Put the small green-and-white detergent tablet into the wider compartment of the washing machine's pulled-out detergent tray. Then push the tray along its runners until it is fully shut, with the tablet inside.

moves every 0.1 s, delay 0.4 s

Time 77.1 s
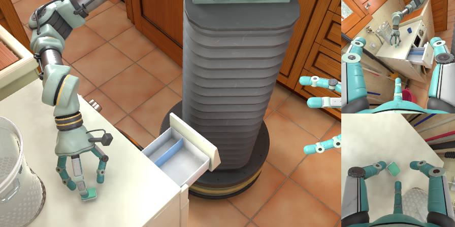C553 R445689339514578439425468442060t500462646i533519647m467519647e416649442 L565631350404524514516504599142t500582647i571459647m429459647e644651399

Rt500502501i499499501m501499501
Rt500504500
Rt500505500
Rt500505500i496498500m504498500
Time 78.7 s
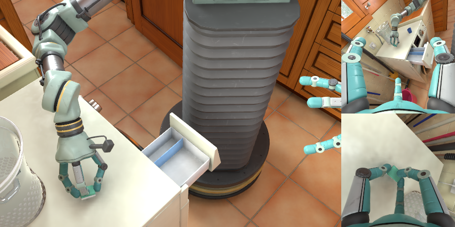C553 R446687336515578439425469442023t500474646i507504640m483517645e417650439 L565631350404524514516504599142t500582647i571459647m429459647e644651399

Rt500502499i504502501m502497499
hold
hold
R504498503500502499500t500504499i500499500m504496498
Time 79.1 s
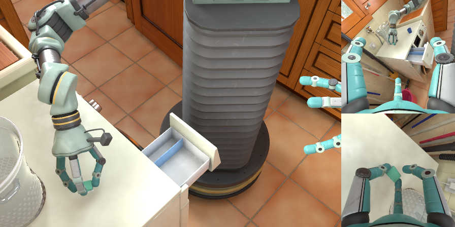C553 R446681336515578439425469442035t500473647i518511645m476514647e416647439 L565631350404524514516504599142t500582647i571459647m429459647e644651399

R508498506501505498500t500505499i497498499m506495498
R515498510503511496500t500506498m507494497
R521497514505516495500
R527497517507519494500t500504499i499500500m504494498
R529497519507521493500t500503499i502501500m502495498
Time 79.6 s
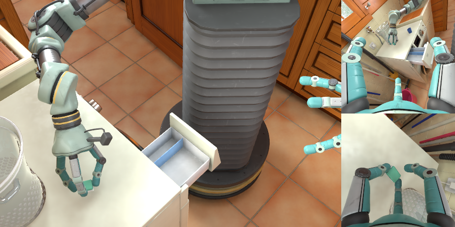C553 R447681336514578439424469442037t500472647i521512646m476514647e416647439 L565631350404524514516504599142t500582647i571459647m429459647e644651399

R531497520508522492500t500502499m501496499
R531497520507522492500t500502499i503502501
R531496520508522492500t500503499i501501500m503496499e510498480
R530497521508522492500t500506498i497498499m507494497e509494480
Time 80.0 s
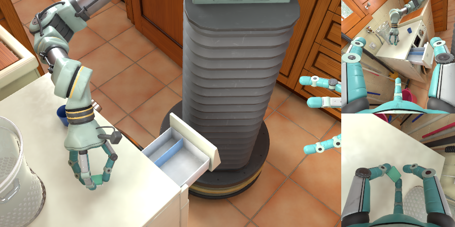C553 R453681340509581441414476455035t500473647i518511645m477515647e417648438 L565631350404524514516504599142t500582647i571459647m429459647e644651399

R530496520508522492500t500509497i493496497m510492496e508490478
R530497520508522492500m510492496e510490477
R531497520508522492500m509491496e510487475
R531497520508522492500t500507498i499500500m506491497e511487475
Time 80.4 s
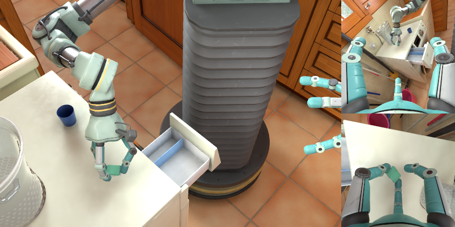C553 R463681346503585447404488476037t500472647i520512645m476514647e420649433 L565631350404524514516504599142t500582647i571459647m429459647e644651399

R530497520508522492500t500505499i503501502m504492498e512487475
R529497520507522492500t500504499i504502502m502493499e513488476
R529497520507522492500t500503499i505503502m501494499e515491476
R530498520508522492500t500503499i504503501m501496499e517493476
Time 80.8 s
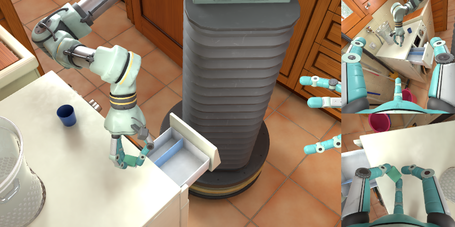C553 R472681352498589454400498500031t500473646i514508643m478515646e422646426 L565631350404524514516504599142t500582647i571459647m429459647e644651399

R530499520508522492500t500502499i504502501e519497477
R530501520508522492500i503502501m502497499e520500479
R529504520508522492500t500503499i501500501m503496499e521504481
R529509519508522492500t500506498i497498499m506494497e520509484
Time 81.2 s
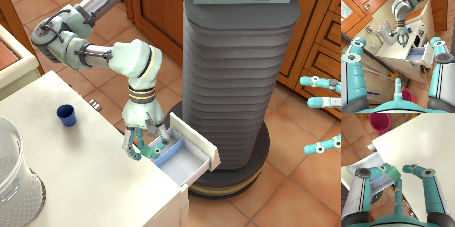C553 R483680359496593463404507527036t500472647i519511645m476514647e427641417 L565631350404524514516504599142t500582647i571459647m429459647e644651399

R528518518508522492500t500508498i494497498m508493497e519514488
R527528516507520493500e519519492
R521539512506517494500t500506498i498499499m507493497e515523498
R515547507504512496500t500504498i501500500m504493498e511526504
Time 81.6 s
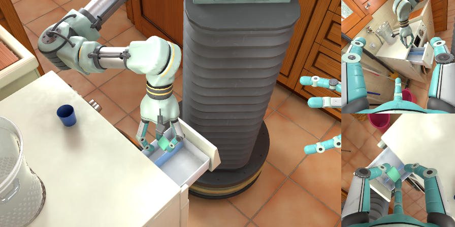C553 R493682365497596472415512551037t500472647i520512646m476514647e433641411 L566631350404524514516504599142t500582647i571459647m429459647e644651399

R508552502502507497500t500503499i503502501m502494499e506524508
R503552499t500503499i504502501m501495499e504522510
R500547498t500503499e502517509 L500498502
R499540499i502501501e503515507
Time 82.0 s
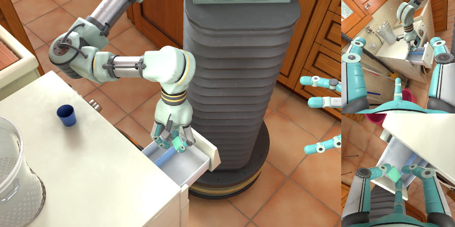C553 R500691369499598479427513567033t500473647i516509644m477515647e437646409 L566631350404524514516504599142t500582647i571459647m429459647e644651399

R499533499t500505499i499500500m505494498e503512505
R499528499t500506498i497498499m507493497e503511505
R499522499m508493497e504508503
R500516499t500504499m505495498
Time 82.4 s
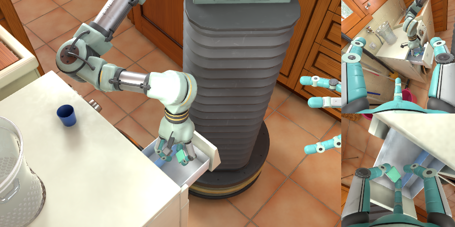C553 R501707369499598480430514570036t500473647i519511645m476514647e439653412 L566631350404524514516504599142t500582647i571459647m429459647e644651399

R500510500t500501500i501501501m501498500
Rt500499500i503502501m498500500
Rt500498500i504503501m497501500
Rt500497500i505503501m496501500
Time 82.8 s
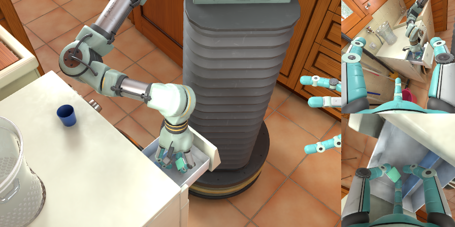C553 R501717368499598480430514570034t500473646i517510644m477514647e439656413 L566631350404524514516504599142t500582647i571459647m429459647e645651399

Rt500496500i505503500m496502500
Rt500493500i509505501m494503500
Ri509505501
hold
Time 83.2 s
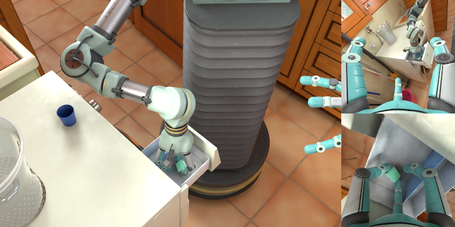C553 R501719368500598480430514570039t500471647i520512645m474516647e440657414 L566631350404524514516504599142t500582647i571459647m429459647e645651399

hold
Ri502501500
hold
hold
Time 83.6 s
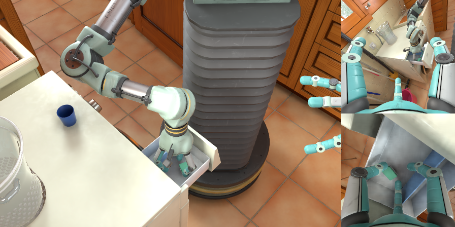C553 R501719368500598480430514570054t500464647i528517646m469518647e439657414 L566631350404524514516504599142t500582647i571459647m429459647e644651399

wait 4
R500494501
R500487502e498488493
R500473503e495475487
R501460504e493461482
R502448506500501501500e495451477
R504441509500501504500t500505499i497498500m504497499e500447474
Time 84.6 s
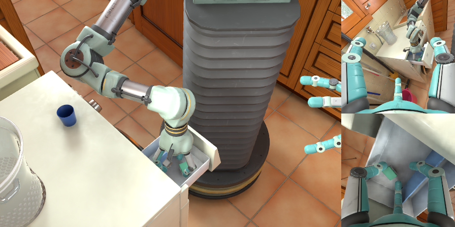C553 R501718368500598480430514570057t500464647i531518646m468519647e439657414 L566631350404524514516504599142t500582647i571459647m429459647e644651399

R514442518499502509500t500506499i496498500m505497499e517443464
R525449528498503514500t500505500i496498500m505497500e538440454
R537464538497504519500t500504500i496498500m504498500e565441445
R543480545496505522500t500504500i496498500m504498500e592447444
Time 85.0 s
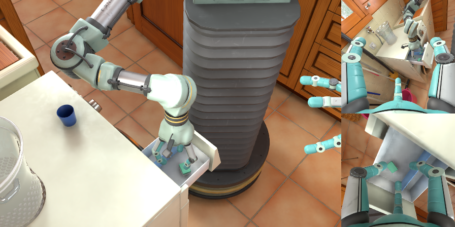C553 R501706369499598480430514570057t500464647i531518646m468519647e437647410 L566631350404524514516504599142t500582647i571459647m429459647e644651399

R545495547495505524500t500505500i496497500m504497500e613457450
R544507546495505525500t500504500i496497500m504497500e625468462
R536522538495504524500t500504500i496497500m504498500e619484477
R526536527495504523500t500504500i496498500m504498500e605507492
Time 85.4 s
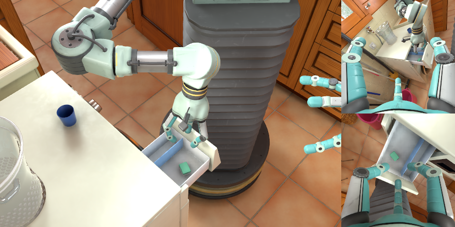C553 R509691377484596478431505572046t500470646i527516646m473515647e445629396 L565631350404524514516504599142t500582647i571459647m429459647e645651399

R513544514496504519500t500504500i496498500m504498500
R501544503496503515500t500504500i496498500m504498500
R489533491498502510500t500504500i496498500m504498500
R480521482t500504500i496498500m504498500
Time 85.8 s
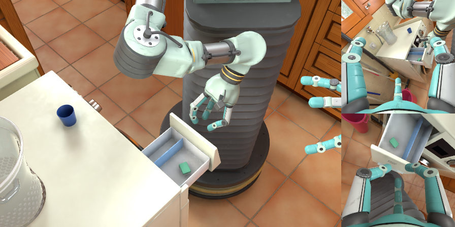C553 R522694391458587475435490576035t500475646i522513646m478513647e482617381 L566631350404523514516504599142t500582647i571459647m429459647e644651399

R473509474499501502500t500504500i496498500m504497500
R468503469t500504500i496498500m504497500
R464501465t500504500i498497501m504497500
R462500462500500500500t500504500i499497501m505498500
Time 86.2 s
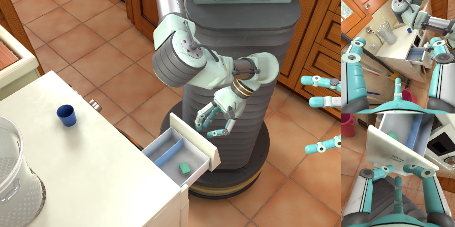C553 R522707391442577474440482578025t500480646i518510646m482510647e502624382 L566631350404523514516504599142t500582647i571459647m429459647e644651399

R461499462t500504500i499497501m505498500
R461499462t500504500i499497501m505498500
R464499465t500504500i498497501m505497500
R467499469t500504501i498497501m505497500
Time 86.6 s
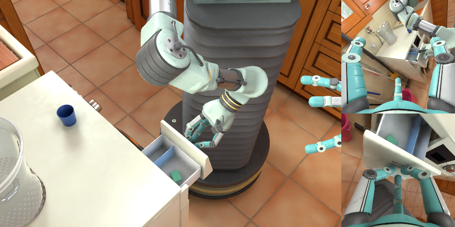C553 R512709381441576474441482579014t500485646i511508646m487507647e494623381 L566631350404523514516504599142t500582647i571459647m429459647e644651399

R474499476t500504501i498497501m505497500
R479499482t500504500i497497500
R485499487t500505498i494496497m508495496
R489499490t500515491i482489488m520488486
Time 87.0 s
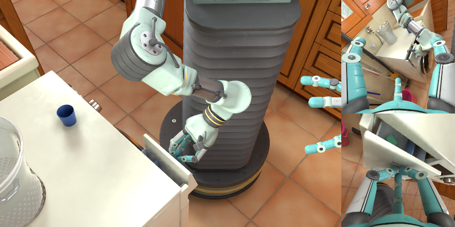C553 R500709370441576474441482579003t500490646i507506646m492505647e482619382 L566631350404523514516504599142t500582647i571459647m429459647e644651399

R493499494t500523485i473484477m530483475
Rt500525483i471482474m532482472
Rt500523484
hold
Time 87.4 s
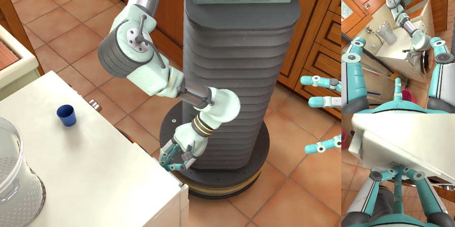C553 R494709363441576474441482579000t500493647i506504647m493504648e475618383 L566631350404523514516504599142t500582647i571459647m429459647e645651399

hold
R500499502
R504497507t500522485i473483476m530483473
R512493515t500508493i486490487m517490485
R522488524t500479501i514507499m488507498
R530482532t500461501i534519501m470518500
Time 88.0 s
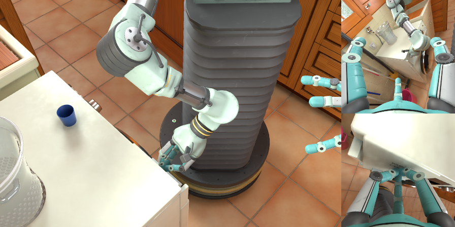C553 R493708363441577474441482579000t500495646i504504646m494503647e474618383 L566631350404523514516504599142t500582647i571459647m429459647e644651399

R534479536i532519502m465522501
R532479534t500474501i528516502
R527481530e524498498 L499499501
R520486522t500495500e517498498
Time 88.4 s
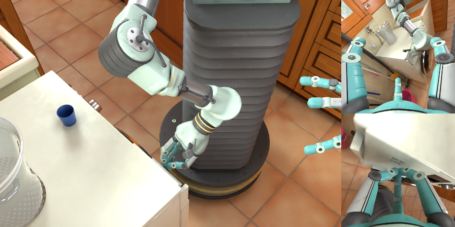C553 R496707366441577474441482579000t500491645i506503644m494502646e477617382 L565631350404524514516504599142t500582647i571459647m429459647e644651399

R512491515m498501500
R506495508
hold
hold
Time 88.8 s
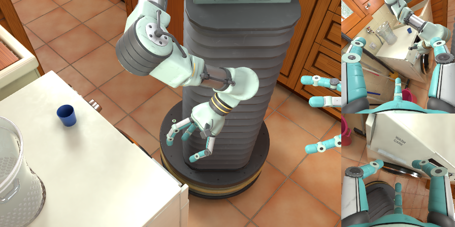C553 R507701376441576473441482579075t500454647i539522647m461523647e486614381 L566631350404523514516504599142t500582647i571459647m429459647e645651399

hold
hold
hold
hold
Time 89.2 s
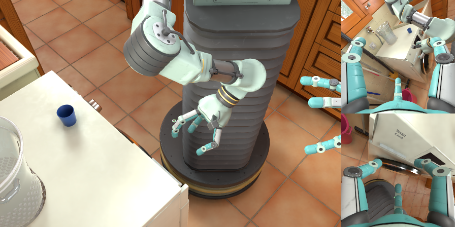C553 R510699380441576474441482579080t500452647i541524647m459524647e489614381 L566631350404523514516504599142t500582647i571459647m429459647e644652398

hold
hold
hold
hold
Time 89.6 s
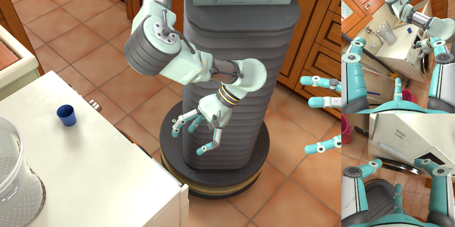C553 R510699380441576474441482579080t500452647i541524647m459524647e489614381 L566631350404523514516504599142t500582647i571459647m429459647e644652398

hold
hold
hold
hold
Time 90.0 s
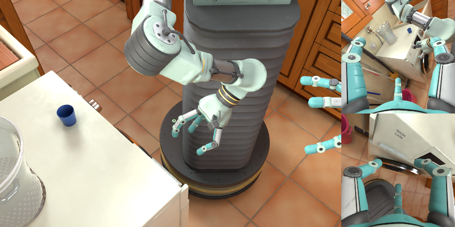C553 R510699380441576474441482579080t500452647i541524647m459524647e489614381 L566631350404523514516504599142t500582647i571459647m429459647e644652398

done
